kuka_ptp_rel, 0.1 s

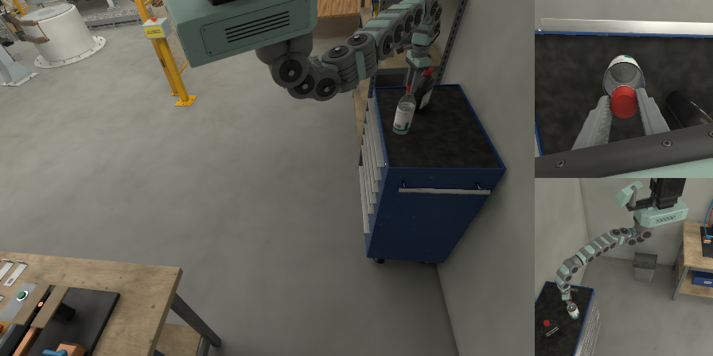R joints 12 34 -19 -4 8 -28 40, 758 177 244, 1 0 -100, 26 97 0, 34. Torso joints 527. Base. Camera -159 -715 976, 15 67 -73, 93 -35 -14

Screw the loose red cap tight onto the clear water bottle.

PTP_REL {A1 -0.96, A2 -0.19, A3 0.75, A4 0.04, A5 -0.15, A6 0.00, A7 8.67}
GRIP(0.0)
SET_torso({t1 2.6})
